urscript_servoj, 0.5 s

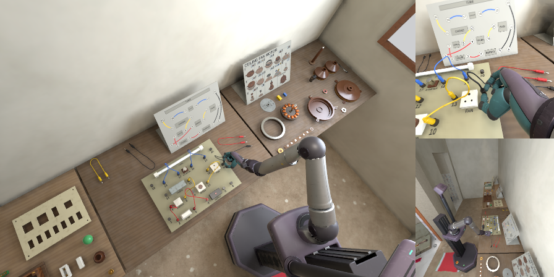R joints -1 57 17 114 160 41 -134, 523 242 60, 6 69 -72, 100 -9 -1, 1, tips 17 35 106, 19 56 108, 6 45 65, -10 42 57, -21 41 52. Torso joints 732. Base. Camera 206 566 1323, 35 -20 -91, -31 -95 9
servoj([-0.0208, 1.0029, 0.2888, 1.9980, 2.7902, 0.7098, -2.3307])
rq_move(253)
set_thumb([0.017, 0.035, 0.106])
set_index([0.019, 0.056, 0.108])
set_middle([0.006, 0.045, 0.065])
set_ring([-0.010, 0.042, 0.057])
set_little([-0.021, 0.041, 0.052])
set_torso([0.732])
set_base([0.000, 0.000, 0.0000])

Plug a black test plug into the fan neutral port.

rq_move(255)
set_thumb([0.018, 0.040, 0.104])
set_index([0.019, 0.052, 0.106])
set_middle([0.006, 0.045, 0.064])
set_little([-0.022, 0.041, 0.052])
